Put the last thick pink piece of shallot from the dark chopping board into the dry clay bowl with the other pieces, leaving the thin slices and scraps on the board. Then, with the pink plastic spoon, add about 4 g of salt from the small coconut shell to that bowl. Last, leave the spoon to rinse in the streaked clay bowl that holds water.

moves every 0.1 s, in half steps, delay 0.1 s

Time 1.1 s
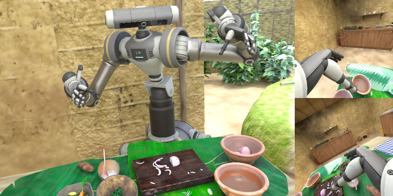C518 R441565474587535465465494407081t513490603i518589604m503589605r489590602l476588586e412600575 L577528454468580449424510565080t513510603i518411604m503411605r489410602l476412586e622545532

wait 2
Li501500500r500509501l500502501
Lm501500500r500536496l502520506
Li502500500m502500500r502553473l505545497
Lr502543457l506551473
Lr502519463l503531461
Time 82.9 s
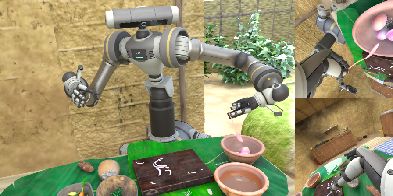C518 R441565474587535465465494407081t513490603i518589604m503589605r489590602l476588586e412600575 L581594471409513461525441423000t513467604i520457606m505456605r491465548l482465544e620553546

L461492427494504490500
L458504411496508490500
L456506411496508488500
L454504413496508488500
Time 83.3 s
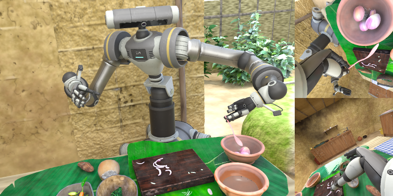C518 R441565474587535465465495407081t513490603i518589604m503589605r489590602l476588586e412600575 L572593454409519464516436425000t513467604i520457606m505456605r491465548l482465544e620552529

L456506411496510488500
L456506411496510486500e480460392
L458508415496508488500
L469522433498506490500
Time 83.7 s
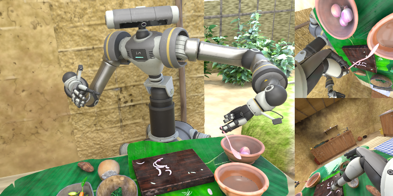C518 R441566474587535465465495407081t513490603i518589604m503589605r489590602l476588586e411600575 L562595435408527471504433425000t513467604i520457606m505456605r491465548l482465544e615545505

L485536454498504494500
L496548474
L502556486
L506558492
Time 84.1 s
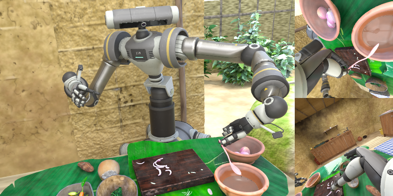C518 R441565474587535465465494407081t513490603i518589604m503589605r489590602l476588586e411600575 L560605428408529472501433426000t513467604i520457606m505456605r491465548l482465544e609538492

L506554492
L504542494
L502530498
L502520500
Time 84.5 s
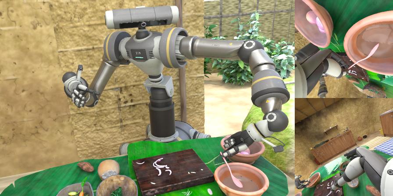C518 R441566474587535465465495407081t513490603i518589604m503589605r489590602l476588586e411600575 L561615426409529472501433426000t513467604i520457606m505456605r491465548l482465544e602534482

L500512500
hold
L500500500500500498500
Lm500502499
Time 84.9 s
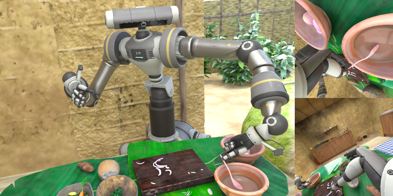C518 R441565474587535465465494407081t513490603i518589604m503589605r489590602l476588586e411600575 L561616426409530472501433426000t513467604i520457606m505456605r491465548l482465544e601534481

hold
Lt500494498i499503499m500501499
Lt500498500i500501500m500501500
Lt500501500i500499500m500501500
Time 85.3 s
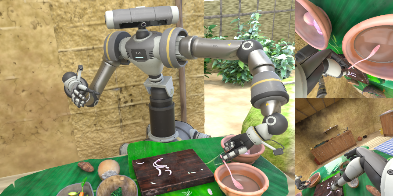C518 R441565474587535465465495407081t513490603i518589604m503589605r489590602l476588586e411600575 L561616426409530472501433426000t512467604i520456606m505455605r491465548l482465544e601534481

Lm500500499
Lt500501500i500499500m500499500
Lt500501500i500499500m500498500
Lt500503500i500497500m500497500
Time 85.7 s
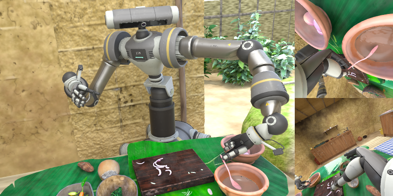C518 R441565474587535465465494407081t513490603i518589604m503589605r489590602l476588586e411600575 L561616426409530472501433426001t512469605i520455606m505454605r491465548l482465544e601534481

Lt500506500i500492500m500493500r500500501l500500501
Lt500509500i500489500m500490500r500501504l500502502
Lt500510500i500489500m500490500r500501503l501502503
Lt500506500l501502503
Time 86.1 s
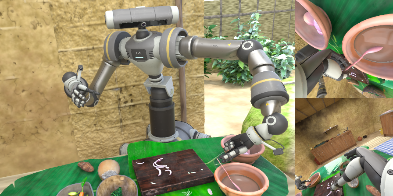C518 R441565474587535465465494407081t513490603i518589604m503589605r489590602l476588586e411600575 L561616426409530472501433426020t512477605i520444606m505444605r491466551l482467546e601534481

Lr500500502
hold
Lr500500502l500500501
Lr500500502l500500501
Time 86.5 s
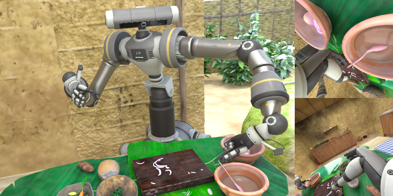C518 R441565474587535465465494407081t513490603i518589604m503589605r489590602l476588586e411600575 L561616426409530472501433426026t512480605i520441606m505442605r491466553l482468548e601534481

Ll500500501
Lr500500502
Ll500499501
hold
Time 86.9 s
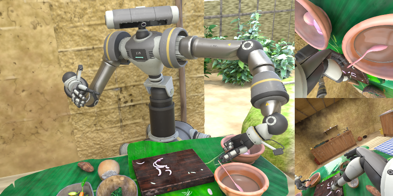C518 R441565474587535465465494407081t513490603i518589604m503589605r489590602l476588586e411600575 L561616426409530472501433426026t512480605i520441606m505442605r491466555l482468549e601534481

hold
L506498502
L512492504
L524484506
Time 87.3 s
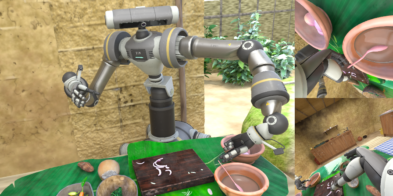C518 R441565474587535465465495407081t513490603i518589604m503589605r489590602l476588586e411600575 L563615427409530472500433426026t512480605i520441606m505442605r491466556l482467550e603534482

L534478511
L536470513
L534460513e537530555
L530436509500500502500
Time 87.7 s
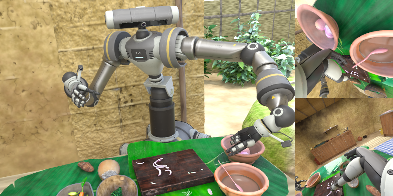C518 R441565474587535465465494407081t513490603i518589604m503589605r489590602l476588586e411600575 L570609429409530472501433426026t512480605i520441606m505441605r491466556l482467550e610540493

L528414509
L526404508500500500500
L524408506
L516432504
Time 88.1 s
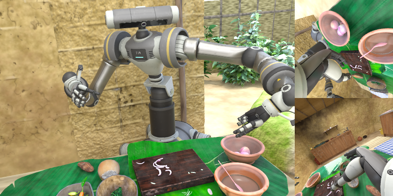C518 R441565474587534465465494407081t513490603i518589604m503589605r489590602l476588586e411600575 L576589431409530472501433426026t512480605i520441606m505441605r491466556l482467550e615544504

L508460502
L504482500
L500494500
hold
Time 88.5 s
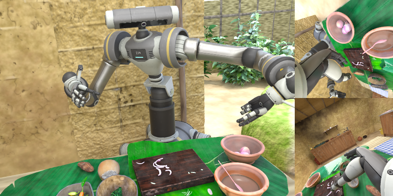C518 R441565474587534465465495407081t513490603i518589604m503589605r489590602l476588586e412600575 L577583431409530472501433426026t512480605i520441606m505441605r491466556l482467550e615544505

hold
hold
hold
hold
